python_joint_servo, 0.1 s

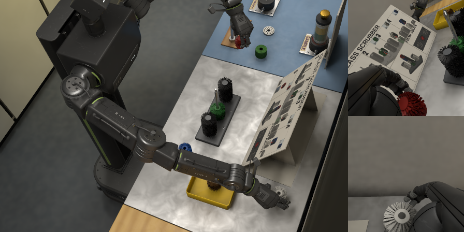R joints 81 17 -114 31 103 -21 55, 779 -193 45, 25 49 -84, 89 -45 0, 73, tips 13 -4 105, 20 82 105, 5 82 105, -8 33 56, -18 33 50. L joints 127 78 -123 119 96 -52 3, 468 277 202, 0 0 -100, -80 60 0, 34, tips 11 -14 104, 20 -61 105, 4 -61 105, -9 -36 47, -18 -35 42. Torso joints 740. Base. Camera 889 -799 1555, -32 43 -84, 90 42 -13
right.servo_j([1.420, 0.298, -1.998, 0.539, 1.803, -0.370, 0.957])
right.gripper.move(0.073)
right.move_thumb(0.013, -0.004, 0.105)
right.move_index(0.020, 0.082, 0.105)
right.move_middle(0.005, 0.082, 0.105)
right.move_ring(-0.008, 0.033, 0.056)
right.move_little(-0.018, 0.033, 0.050)
left.servo_j([2.208, 1.361, -2.140, 2.080, 1.673, -0.913, 0.053])
left.gripper.move(0.034)
left.move_thumb(0.011, -0.014, 0.104)
left.move_index(0.020, -0.061, 0.105)
left.move_middle(0.004, -0.061, 0.105)
left.move_ring(-0.009, -0.036, 0.047)
left.move_little(-0.018, -0.035, 0.042)
torso.move(0.740)
base.move(0.000, 0.000, 0.000)

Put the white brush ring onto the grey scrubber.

right.servo_j([1.409, 0.291, -1.985, 0.520, 1.811, -0.372, 0.936])
right.move_index(0.020, 0.083, 0.106)
right.move_little(-0.017, 0.033, 0.051)
left.gripper.move(0.019)
left.move_thumb(0.013, -0.041, 0.096)
left.move_index(0.019, -0.049, 0.102)
left.move_middle(0.005, -0.048, 0.101)
left.move_little(-0.018, -0.035, 0.043)
